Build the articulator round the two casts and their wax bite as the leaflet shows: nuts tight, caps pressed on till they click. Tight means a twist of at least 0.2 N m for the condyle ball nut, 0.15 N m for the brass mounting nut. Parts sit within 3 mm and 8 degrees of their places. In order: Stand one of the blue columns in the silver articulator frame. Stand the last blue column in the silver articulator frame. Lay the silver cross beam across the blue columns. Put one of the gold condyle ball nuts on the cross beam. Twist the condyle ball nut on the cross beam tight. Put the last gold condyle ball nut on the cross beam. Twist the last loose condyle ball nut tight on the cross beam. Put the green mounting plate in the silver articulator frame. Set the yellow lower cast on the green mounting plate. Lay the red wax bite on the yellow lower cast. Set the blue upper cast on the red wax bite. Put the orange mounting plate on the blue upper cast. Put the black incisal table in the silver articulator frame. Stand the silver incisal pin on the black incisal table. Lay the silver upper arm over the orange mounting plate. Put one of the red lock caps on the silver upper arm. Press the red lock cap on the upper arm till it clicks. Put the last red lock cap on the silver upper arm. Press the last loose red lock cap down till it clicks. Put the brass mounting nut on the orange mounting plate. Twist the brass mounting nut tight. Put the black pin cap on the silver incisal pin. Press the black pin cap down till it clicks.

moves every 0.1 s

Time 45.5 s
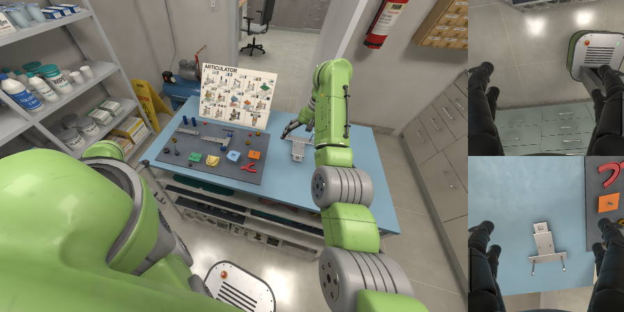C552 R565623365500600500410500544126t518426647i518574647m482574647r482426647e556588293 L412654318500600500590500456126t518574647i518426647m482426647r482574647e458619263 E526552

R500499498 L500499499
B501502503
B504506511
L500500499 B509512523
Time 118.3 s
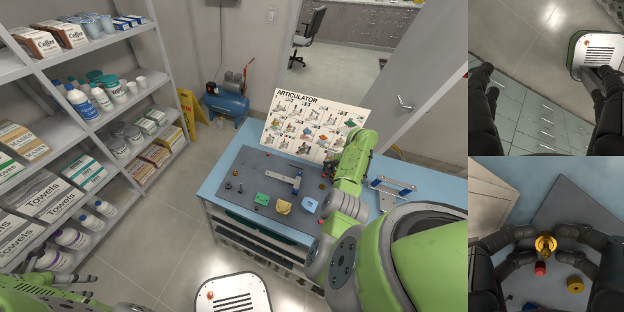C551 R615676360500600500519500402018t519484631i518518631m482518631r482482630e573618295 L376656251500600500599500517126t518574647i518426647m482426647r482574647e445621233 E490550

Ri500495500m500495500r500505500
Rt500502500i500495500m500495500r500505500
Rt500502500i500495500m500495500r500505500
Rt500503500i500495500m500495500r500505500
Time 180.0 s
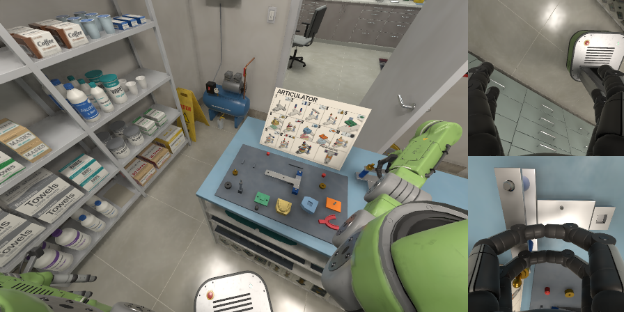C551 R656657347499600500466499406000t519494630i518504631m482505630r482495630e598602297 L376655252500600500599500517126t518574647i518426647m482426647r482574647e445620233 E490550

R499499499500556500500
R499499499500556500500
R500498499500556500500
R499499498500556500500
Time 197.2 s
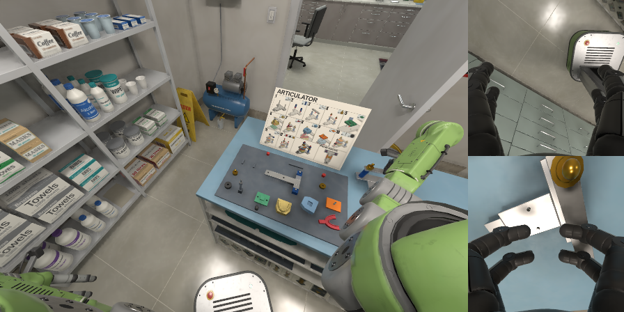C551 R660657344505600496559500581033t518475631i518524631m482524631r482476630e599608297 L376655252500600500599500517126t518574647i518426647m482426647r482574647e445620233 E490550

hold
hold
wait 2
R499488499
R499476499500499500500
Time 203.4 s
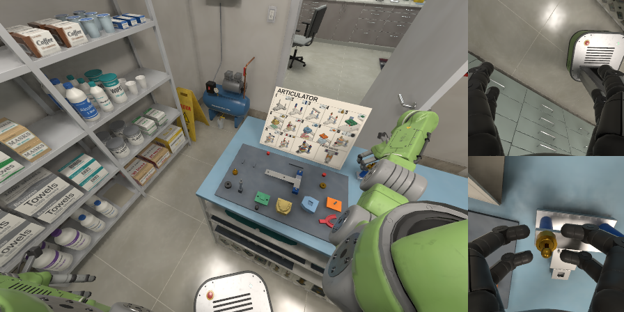C551 R647656359500600500599500486034t518475631i518525631m482525631r482475630e594594302 L376654252500600500599500517126t518574647i518426647m482426647r482574647e445619233 E490550

hold
Rt500505500i500497500m500497500r500503500
Rt500507500i500495500m500495500r500505500
Rm500495500
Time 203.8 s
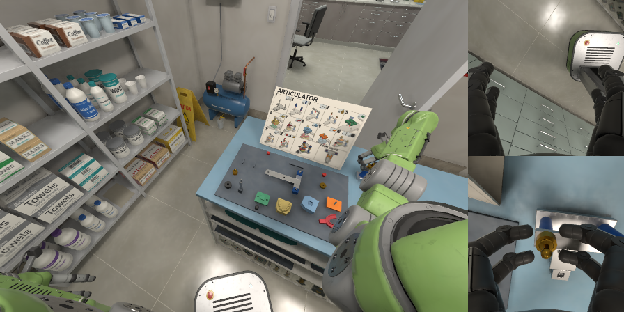C551 R647656359500600500599500486026t518480631i518522631m482522631r482478630e594594302 L376654252500600500599500517126t518574647i518426647m482426647r482574647e445619233 E490550

Ri500495500m500495500r500505500
Ri500495500m500495500r500505500
Rt500501500i500495500m500495500r500505500
Rt500502500i500495500m500495500r500505500
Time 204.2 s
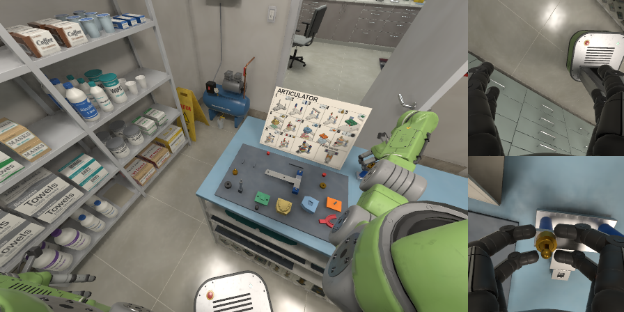C551 R647656359500600500599500486018t518482631i518516631m482517631r482483630e594594302 L376654252500600500599500517126t518574647i518426647m482426647r482574647e445619233 E490550

Rt500503500i500495500m500495500r500505500
Rt500504500i500495500m500495500r500505500
Rt500504500i500495500m500495500r500505500
Rt500504500i500495500m500495500r500505500
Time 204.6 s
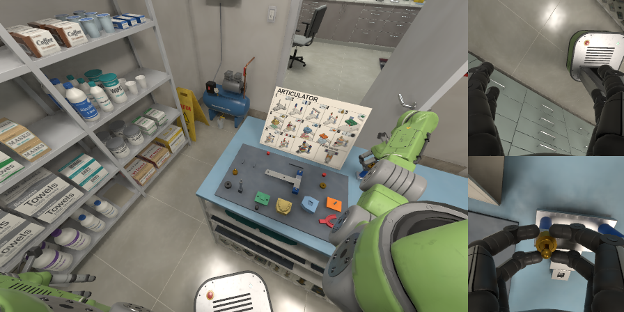C551 R647656359500600500599500486008t518486631i518511631m482511631r482489630e594594302 L376654252500600500599500517126t518574647i518426647m482426647r482574647e445619233 E490550

Rt500504499i500495500m500495500r500505500
Rt500504499i500495500m500495500r500505500
Rt500504500i500500499m500495500r500505500
Rt500504500i500501500
Rt500504497i500491495m500492495r500507495
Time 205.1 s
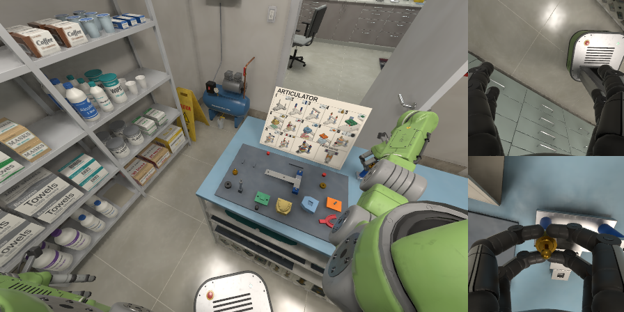C551 R647656359500600500599500486002t518491631i518509631m482507632r482493631e593594302 L376654251500600500599500517126t518574647i518426647m482426647r482574647e445619233 E490550

Rt500506494i500485491m500487490r500512490
Rt500506495r500512491
Rt500508495i500484490m500484489r500516490
R499498498500502500500t500510494i500481487m500481486r500519487
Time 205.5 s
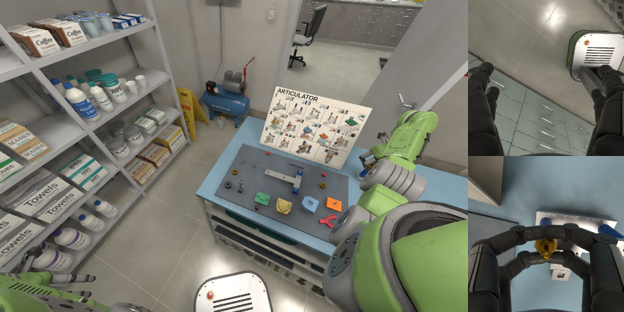C551 R647656359500600500599500486000t518493628i518504629m482505630r482494629e593594302 L376654251500600500599500517126t518574647i518426647m482426647r482574647e445619233 E490550

R499498498500513500500t500511493i500480486m500479485r500521486
R499498498500526500500t500513492i500478484m500477483r500523484
R499498498500540500500t500515490i500476481m500475480r500525481
R499498498500551500500t500516489i500475479m500474478r500526479
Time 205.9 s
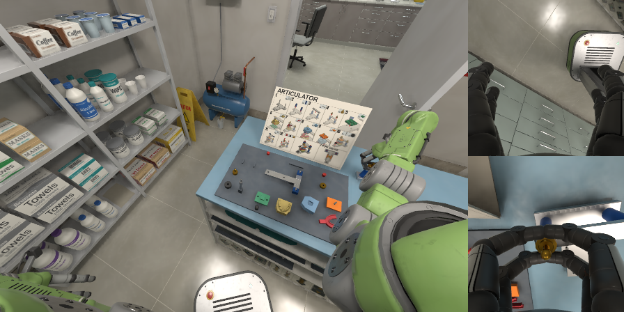C551 R647656359500600500588500452000t518494629i518502630m482505630r482496630e594596303 L376654251500600500599500517126t518574647i518426647m482426647r482574647e445619233 E490550

R499499498500555499500t501516488m500473477r500526477
R499499498500556499500t501517487i500476478
R499499497500556500500
R499499497501556500500
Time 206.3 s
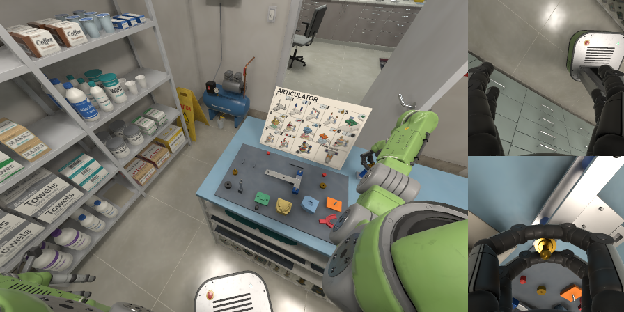C551 R647656358500600500524500403000t519494630i518502630m482504631r482496631e594599303 L376654251500600500599500517126t518574647i518426647m482426647r482574647e445619233 E490550

R499498499501556500500t499517487i500475478m500473476r500527477
R499498500500556500500i500476478m500474477r500526477
R499499500500556500500i500477479r500525478
R500499499500556500500t500513491i500482485m500479484r500520484
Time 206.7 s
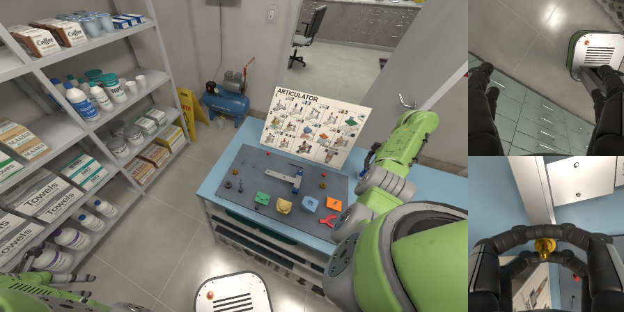C551 R647656359500600500444500417000t518494630i518502630m482505631r482496631e594602303 L376654252500600500599500517126t518574647i518426647m482426647r482574647e445619233 E490550

R499499498500556500500
R499498498500556500500
R500498498500556500500t500514489i500481483m500478482r500521482
R500499498500556500500t500512491i500484486m500481485r500519485
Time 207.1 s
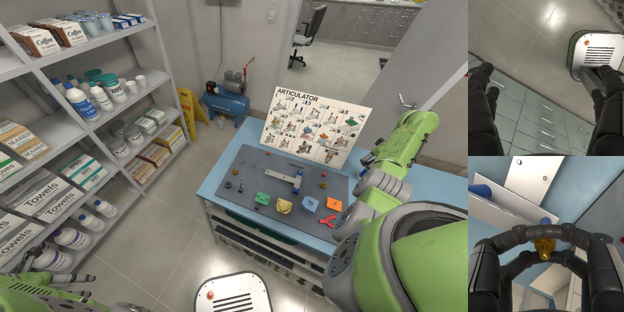C551 R647655359500600500401500486000t518495630i518502631m482505631r482496631e594604303 L376654251500600500599500517126t518574647i518426647m482426647r482574647e445619233 E490550

R500499498500556500500i500483486
R500499498500556500500t500513491i500482485m500480484r500520484
R500499498500556500500t500514490i500481484m500478483r500521483
R499499498500556500500t500517486i500474477m500472476r500527476
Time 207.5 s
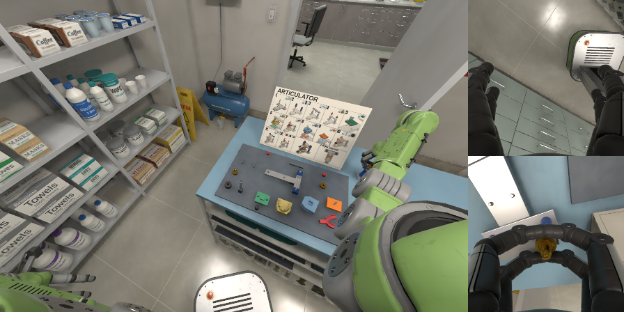C551 R647656359500600500424500565000t518495630i518502631m482505631r482496631e594605303 L376654251500600500599500517126t518574647i518426647m482426647r482574647e445619233 E490550

R499499498501556500500t500512491i500483486m500481485r500519485
R498499499501556500500r500518486
R498499499500556500500t500511492i500484487m500482486
R499499498500556500500t500517486i500474476m500471475r500527475
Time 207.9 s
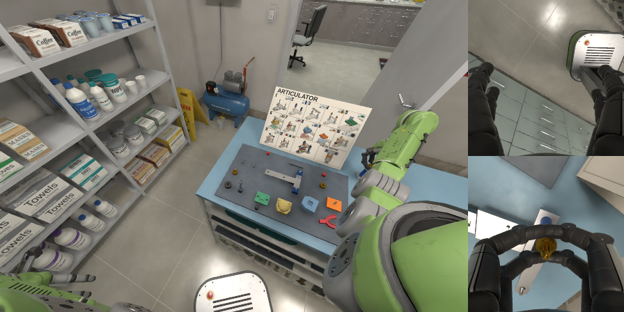C551 R647656359500600500497500600000t518495630i518502631m482505631r482496631e594606303 L376654251500600500599500517126t518574647i518426647m482426647r482574647e445619233 E490550

R499498498500556500500t500512491i500483486m500481485r500519485
R499498499500556500500
R500498499501556500500t500511492r500518486
R499499498501554500500t500517486i500474476m500471475r500527475
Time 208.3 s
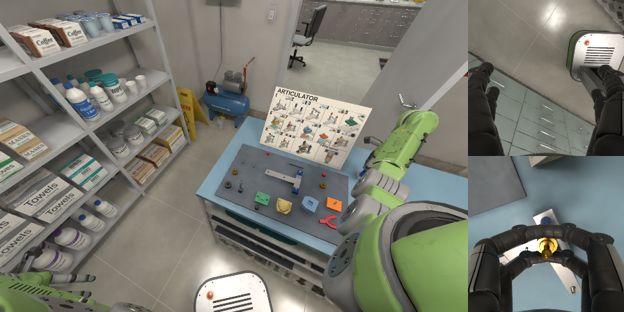C551 R647656359500600500572500569000t518495630i518502631m482505631r482496631e595607303 L376654251500600500599500517126t518574647i518426647m482426647r482574647e445619233 E490550

R499499498500546500500t500512491i500483486m500481485r500518485
R500498499500534500500t500517486i500474476m500472475r500527475
R501499499500519500500t500511492i500483487m500481486r500518486
Rt500512491i500482485m500480484r500519484
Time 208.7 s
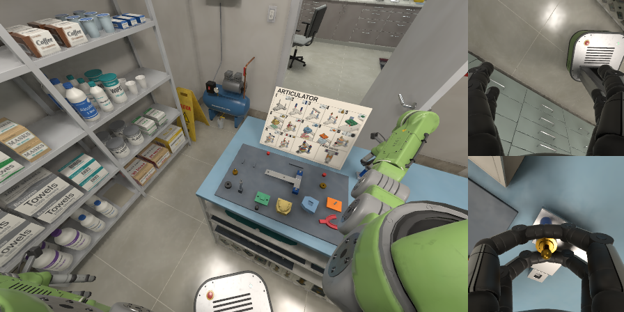C551 R647656359500600500597500524000t518495630i518502631m482504631r482496631e595607303 L376654251500600500599500517126t518574647i518426647m482426647r482574647e445619233 E490550

Rt500515488i500478481m500475480r500524480
Rt500514489i500478482m500475481r500524481
R499499498t500515488i500478481m500475480r500524480
Rt500507493i500487488m500484487r500515487
Rt500493499i500507497m500504496r500495496
Rt500482501i500521500m500518499r500481499
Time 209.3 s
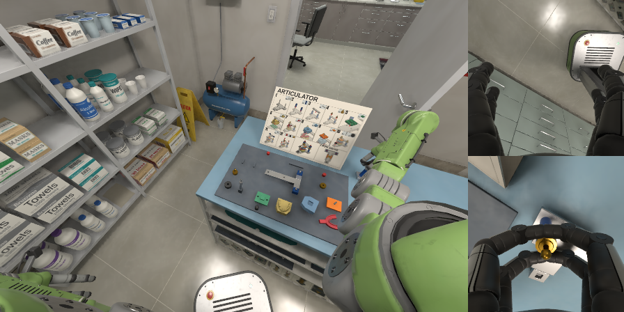C551 R647656359500600500597500524000t518494629i518502630m482506630r482495630e595607303 L376654251500600500599500517126t518574647i518426647m482426647r482574647e445619233 E490550

R499498498t500481503i500523501m500520500r500480501
Ri500521502
Rt500494501i500510501m500508501r500492501
Ri500503500
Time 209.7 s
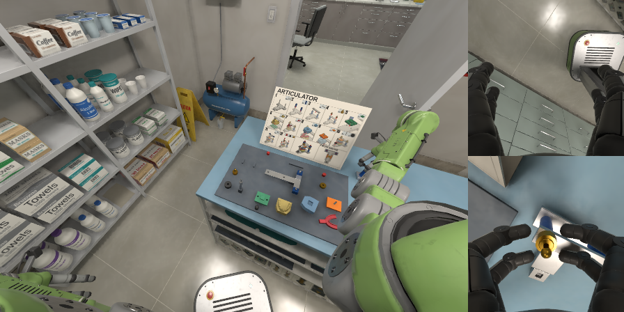C551 R647656359500600500597500524034t518475632i518525631m482524631r482476631e595607304 L376654252500600500599500517126t518574647i518426647m482426647r482574647e445619233 E490550

hold
Rt500500499
hold
hold
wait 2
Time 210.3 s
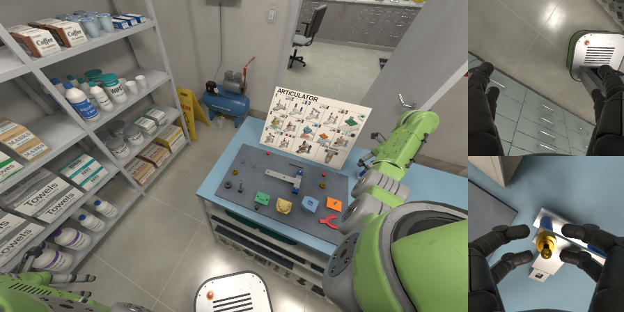C551 R647656359500600500597500524035t518475631i518525631m482525631r482475631e595607304 L376654252500600500599500517126t518574647i518426647m482426647r482574647e445619233 E490550

R500499497500481499500
R501499496499461499500
R502498496498454499500
R503498497498453499500
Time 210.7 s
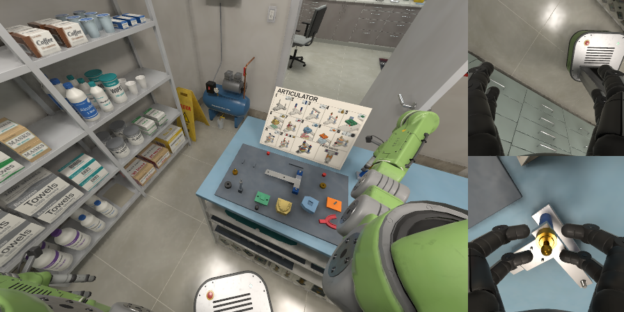C551 R648655358502600499571500571035t518475631i518525631m482525631r482475631e595607303 L376654252500600500599500517126t518574647i518426647m482426647r482574647e445619233 E490550

R504498499499453498500
R504498500499453498500
R504498501499453498500
R503499503500453498500
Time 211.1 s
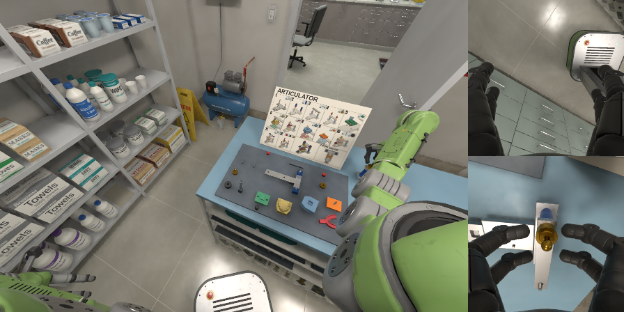C551 R650655358505600500507500600035t518475631i518525631m482525631r482475631e595606303 L376654252500600500599500517126t518574647i518426647m482426647r482574647e445619233 E490550

R503498505500453498500
R502498505500456498500t500503500i500497500m500497500r500503500
R500498503501473499500t500505500i500495500m500495500r500505500
Ri500495500m500495500r500505500
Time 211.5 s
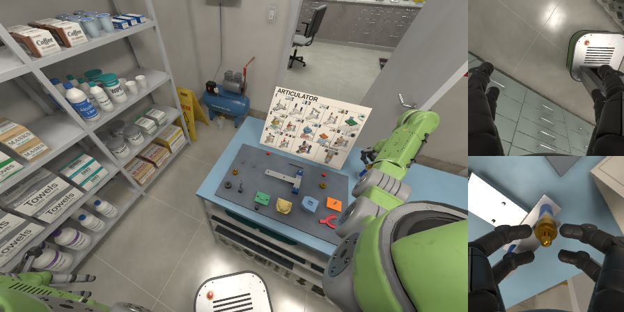C551 R651655361506600503458500591028t518478631i518522631m482522631r482478631e595606303 L376654251500600500599500517126t518574647i518426647m482426647r482574647e445619233 E490550

R499499499500499500500t500504500i500495500m500495500r500505500
Ri500495500m500495500r500505500
Rt500502500i500499500m500495500r500505500
Rt500498500m500495500r500505500
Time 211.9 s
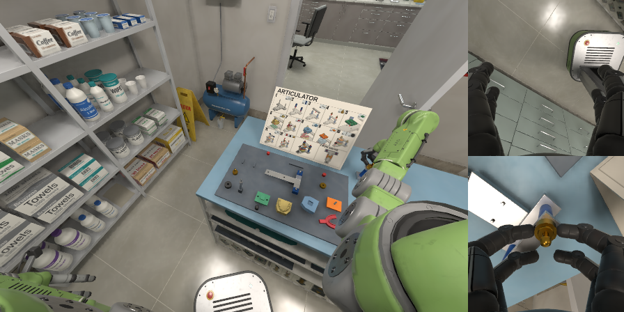C551 R651655361506600503458500591023t518480631i518520631m482516631r482483631e595605304 L376654252500600500599500517126t518574647i518426647m482426647r482574647e445619233 E490550

Rm500495500r500505500
Rm500495500r500505500
Rm500495500r500505500
Rm500495500r500505500
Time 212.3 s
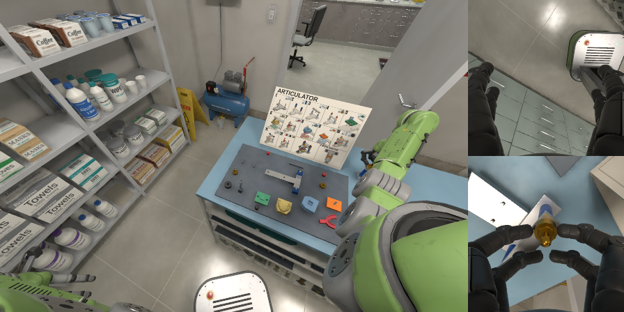C551 R651655361506600503458500591026t518478631i518520631m482511631r482489631e595605304 L376654251500600500599500517126t518574647i518426647m482426647r482574647e445619233 E490550

Rm500495500r500505500
Rm500495500r500505500
Rt500504499i500498499m500498499r500502499
Rt500512495i500486493m500489492r500511492
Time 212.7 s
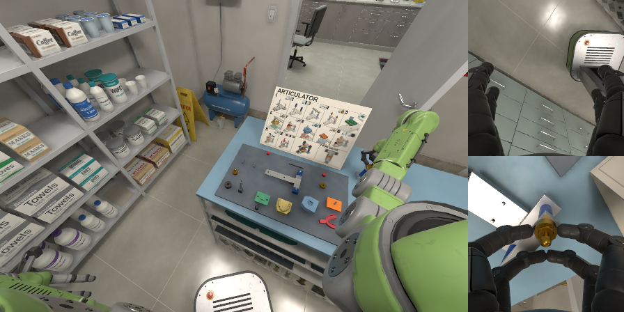C551 R651655361506600503458500591024t518480631i518520631m482507631r482493631e595605304 L376654251500600500599500517126t518574647i518426647m482426647r482574647e445619233 E490550

Rt500518490i500476485m500480483r500520483
Rt500519488i500472481m500476479r500524479
Rm500477481r500523481
R500498498500506500500t500520488i500471481m500476481r500524481
R501498497500515500500
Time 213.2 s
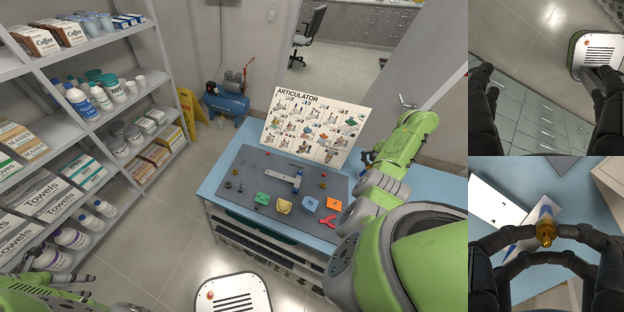C551 R651655361506600503461500592020t519483630i518519630m482505628r482495628e595606304 L376654252500600500599500517126t518574647i518426647m482426647r482574647e445619233 E490550

R501498496500522500500
R501499496500524500500
R501499497500518500500
hold
